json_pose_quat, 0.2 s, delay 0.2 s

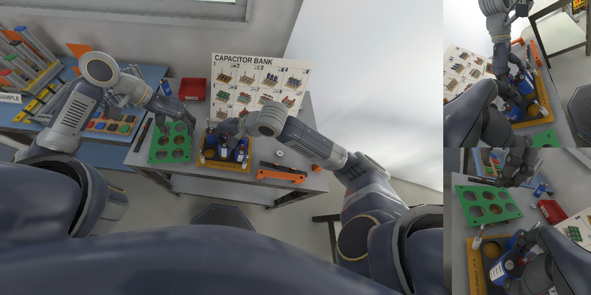R 380 35 131, -12 8 -99, 65 76 -1, 43, tips 15 17 124, 24 75 125, 6 74 125, -10 43 56, -22 42 51. L 351 189 216, -12 -3 -99, -27 96 0, 57, tips 15 -10 124, 24 -83 125, 6 -83 125, -10 -40 66, -21 -39 60. Base. Head 8 62. Camera 97 11 622, 47 6 -88, 14 -99 0
{"right": {"position": [0.380, 0.035, 0.131], "rotation": [0.069, -0.344, -0.936, -0.018], "gripper": 0.043, "thumb": [0.015, 0.017, 0.124], "index": [0.024, 0.075, 0.125], "middle": [0.006, 0.074, 0.125], "ring": [-0.010, 0.043, 0.056], "little": [-0.022, 0.042, 0.051]}, "left": {"position": [0.351, 0.189, 0.216], "rotation": [0.062, 0.136, -0.989, 0.008], "gripper": 0.057, "thumb": [0.015, -0.010, 0.124], "index": [0.024, -0.083, 0.125], "middle": [0.006, -0.083, 0.125], "ring": [-0.010, -0.040, 0.066], "little": [-0.021, -0.039, 0.060]}, "base": [0.000, 0.000, 0.000], "head": [0.137, 1.078]}

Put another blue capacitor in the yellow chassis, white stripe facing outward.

{"right": {"position": [0.380, 0.035, 0.106], "rotation": [0.066, -0.344, -0.936, -0.020], "gripper": 0.028, "thumb": [0.016, 0.038, 0.120], "index": [0.023, 0.065, 0.123], "middle": [0.006, 0.064, 0.122], "ring": [-0.011, 0.043, 0.055]}, "left": {"position": [0.351, 0.188, 0.216], "gripper": 0.058, "thumb": [0.015, -0.011, 0.124], "ring": [-0.010, -0.040, 0.065], "little": [-0.022, -0.039, 0.060]}, "head": [0.139, 1.078]}
